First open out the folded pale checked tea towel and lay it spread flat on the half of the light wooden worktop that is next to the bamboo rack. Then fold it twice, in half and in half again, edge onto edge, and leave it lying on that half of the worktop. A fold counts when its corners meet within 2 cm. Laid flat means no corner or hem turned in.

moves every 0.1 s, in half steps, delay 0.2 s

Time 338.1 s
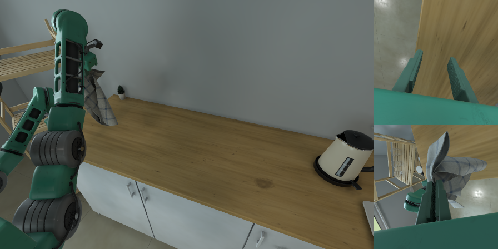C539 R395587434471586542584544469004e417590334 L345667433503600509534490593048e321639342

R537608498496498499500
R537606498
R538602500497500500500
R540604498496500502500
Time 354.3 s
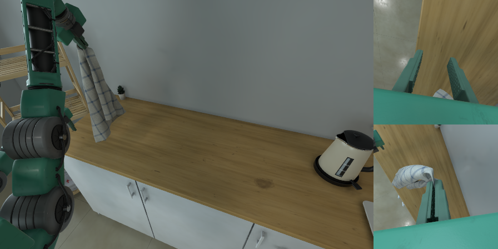C539 R407555430497580560545448573003e415574328 L345667433503600509534490593048e321639342

hold
hold
hold
hold
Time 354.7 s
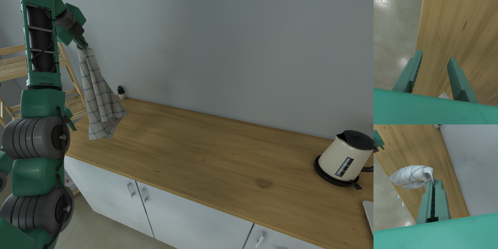C539 R407555430497580560545448573003e415574328 L345667433503600509534490593048e321639342

hold
hold
hold
hold
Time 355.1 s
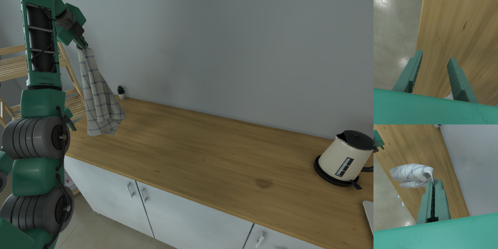C539 R407555430497580560545448573003e415574328 L345667433503600509534490593048e321639342

hold
hold
hold
hold
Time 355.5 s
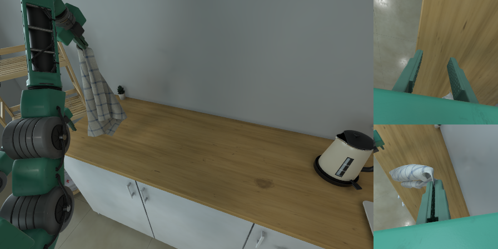C539 R407555430497580560545448573003e415574328 L345667433503600509534490593048e321639342

hold
hold
hold
hold
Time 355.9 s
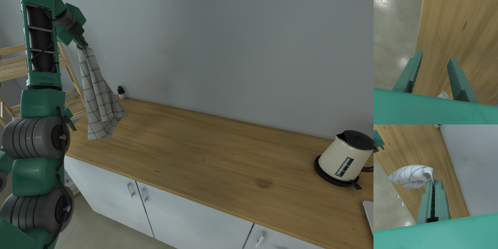C539 R407555430497580560545448573003e415574328 L345667433503600509534490593048e321639342

hold
hold
hold
hold
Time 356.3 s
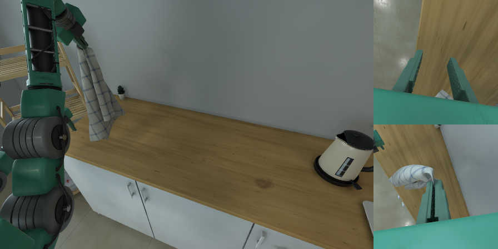C539 R407555430497580560545448573003e415574328 L345667433503600509534490593048e321639342

hold
hold
hold
hold
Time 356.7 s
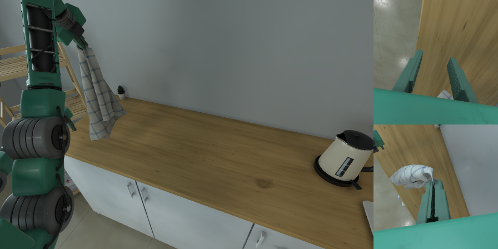C539 R407555430497580560545448573003e415574328 L345667433503600509534490593048e321639342

hold
hold
hold
hold
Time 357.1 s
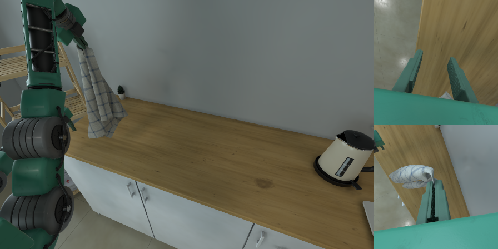C539 R407555430497580560545448573003e415574328 L345667433503600509534490593048e321639342

hold
hold
hold
hold
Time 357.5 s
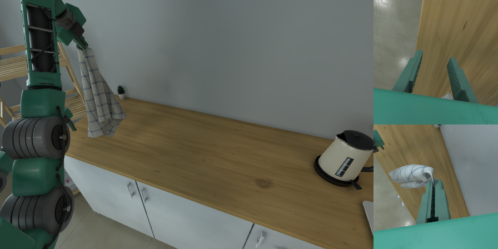C539 R407555430497580560545448573003e415574328 L345667433503600509534490593048e321639342

hold
hold
hold
hold
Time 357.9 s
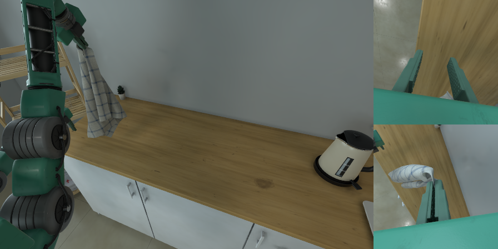C539 R407555430497580560545448573003e415574328 L345667433503600509534490593048e321639342

hold
hold
hold
hold
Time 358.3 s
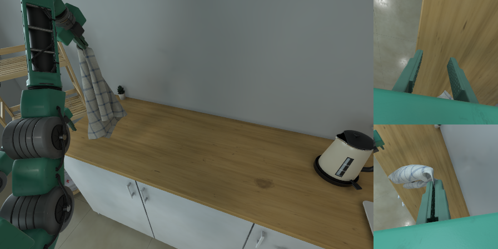C539 R407555430497580560545448573003e415574328 L345667433503600509534490593048e321639342

hold
hold
hold
hold
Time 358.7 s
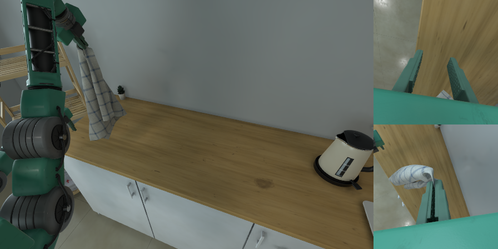C539 R407555430497580560545448573003e415574328 L345667433503600509534490593048e321639342

R503498500502514507500
R507498498503528515500
R511500496503542522500
R513500493502552527500
R515498491502560530500
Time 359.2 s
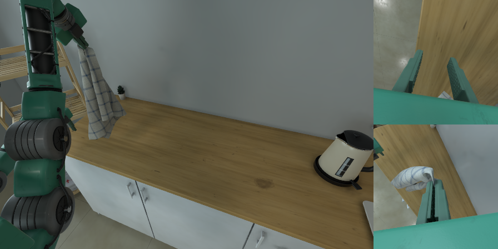C539 R409554429500579562562452562003e414576329 L345667433503600509534490593048e321639342

R516498492503564532500
R516500492503564532500
R516500490504564534500
R514498488507562533500
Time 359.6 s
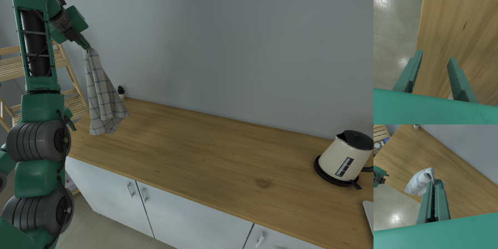C539 R412554427510579561592469525003e413578330 L345667433503600509534490593048e321639342

R514498488510562536500
R513500487512560537500
R513500487513560538500
R513500487515560540500
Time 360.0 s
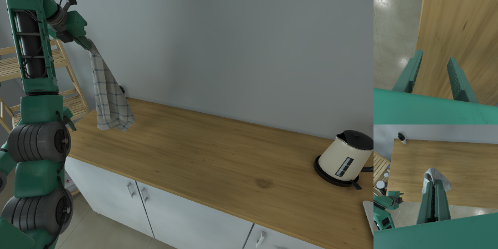C539 R415554425517578560598495480003e412581331 L345667433503600509534490593048e321639342

R513500487514558537500
R513500487513552533500
R509500489509542527500
R506500492507530521500
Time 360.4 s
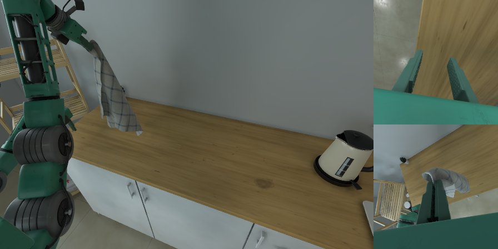C539 R418554422521576561579523443003e411585332 L345667433503600509534490593048e321639342

R504498495506520512500
R502500497502512507500
hold
R500498500500500500500
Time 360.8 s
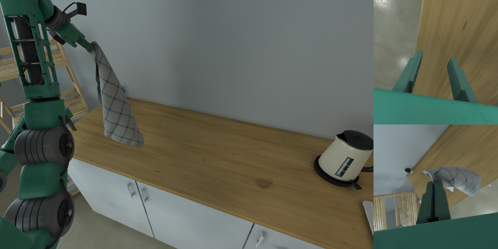C539 R418554421523577560565534432003e411586333 L345667433503600509534490593048e321639342

hold
R500500500
hold
hold
